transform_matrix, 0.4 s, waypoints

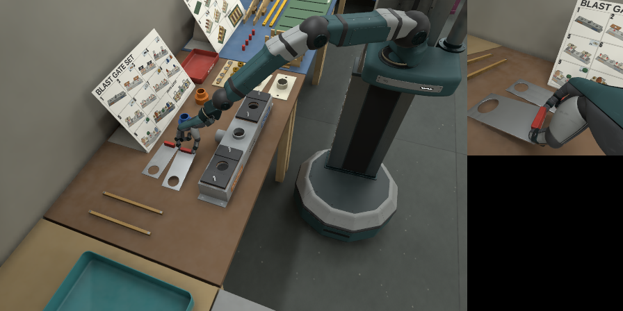R 519 -650 868, 49 0 -87, 0 -100 0, 24, tips 15 20 124, 14 73 125, 6 45 63. Base. Camera 1195 -180 1801, -58 -24 -78, -34 94 -4
matrix: 0.872 -0.003 0.490 0.519 -0.002 -1.000 -0.003 -0.650 0.490 0.002 -0.872 0.868; gripper: 0.024; thumb: 0.015 0.020 0.124; index: 0.014 0.073 0.125; middle: 0.006 0.045 0.063
base: 0.000 0.000 0.000

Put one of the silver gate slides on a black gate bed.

matrix: 0.875 -0.059 0.481 0.460 -0.052 -0.998 -0.027 -0.642 0.481 -0.001 -0.876 0.909; gripper: 0.009; thumb: 0.017 0.045 0.118; index: 0.018 0.048 0.118
